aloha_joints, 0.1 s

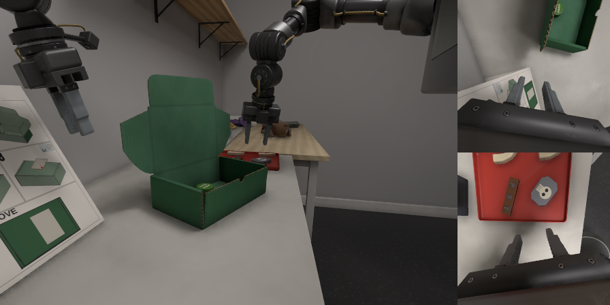R joints 103 17 -126 104 -67 -8 54, 541 -215 909, 21 -21 -96, -84 -53 -7, 49. L joints 104 20 -131 51 -62 48 -151, 663 286 996, -7 -26 -96, -99 16 3, 36. Torso joints 759. Base. Camera 226 539 1052, 47 -85 -22, -87 -49 1
[1.822, 0.348, -2.289, 0.898, -1.082, 0.832, -2.644, 0.33, 1.805, 0.290, -2.204, 1.822, -1.163, -0.143, 0.935, 0.45, 0.759, 0.000, 0.000, 0.000]

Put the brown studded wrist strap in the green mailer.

[1.822, 0.347, -2.291, 0.896, -1.081, 0.834, -2.644, 0.33, 1.770, 0.302, -2.202, 1.614, -1.158, -0.039, 0.899, 0.45, 0.759, 0.000, 0.000, 0.000]
